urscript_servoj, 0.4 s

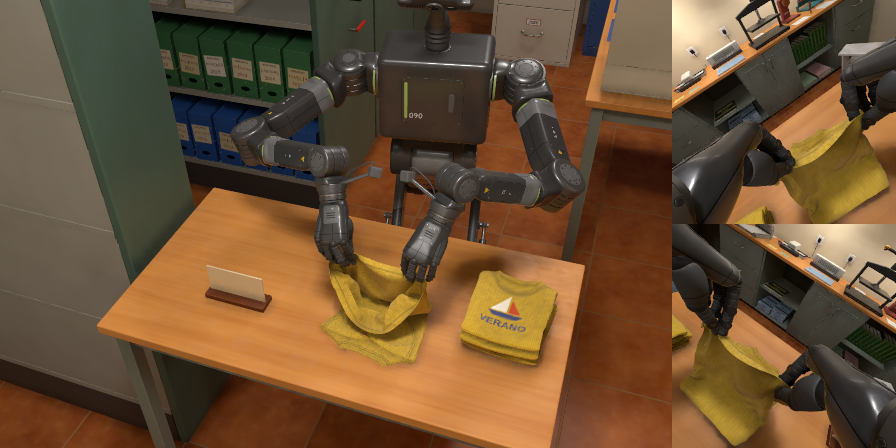R joints 77 40 -65 101 57 -78 60, 552 -124 169, -5 21 -98, 100 2 -4, 0, tips 15 43 125, 22 50 126, 8 51 126, -13 47 122, -28 49 110. L joints 75 19 -55 82 56 -80 38, 586 15 183, -11 -18 -98, -95 32 5, 0, tips 14 -45 124, 23 -50 125, 4 -52 127, -12 -47 121, -28 -49 110. Torso joints 270. Base. Camera 1717 157 1260, -75 -20 -64, -22 98 -5
servoj([1.3409, 0.6903, -1.1356, 1.7713, 0.9945, -1.3565, 1.0535]) # right
rq_move(255) # right
set_thumb([0.015, 0.043, 0.125]) # right
set_index([0.022, 0.050, 0.126]) # right
set_middle([0.008, 0.051, 0.126]) # right
set_ring([-0.013, 0.047, 0.122]) # right
set_little([-0.028, 0.049, 0.110]) # right
servoj([1.3079, 0.3241, -0.9674, 1.4386, 0.9785, -1.3937, 0.6592]) # left
rq_move(255) # left
set_thumb([0.014, -0.045, 0.124]) # left
set_index([0.023, -0.050, 0.125]) # left
set_middle([0.004, -0.052, 0.127]) # left
set_ring([-0.012, -0.047, 0.121]) # left
set_little([-0.028, -0.049, 0.110]) # left
set_torso([0.270])
set_base([0.000, 0.000, 0.0000])

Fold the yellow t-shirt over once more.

servoj([1.3001, 0.6762, -1.0887, 1.7674, 0.9717, -1.3779, 1.0350]) # right
set_thumb([0.022, 0.087, 0.097]) # right
set_index([0.018, 0.024, 0.112]) # right
set_middle([0.005, 0.038, 0.118]) # right
set_ring([-0.013, 0.048, 0.122]) # right
servoj([1.2930, 0.3155, -0.9497, 1.4303, 0.9645, -1.4018, 0.6462]) # left
set_thumb([0.018, -0.066, 0.115]) # left
set_index([0.020, -0.038, 0.120]) # left
set_middle([0.005, -0.043, 0.122]) # left
set_torso([0.271])
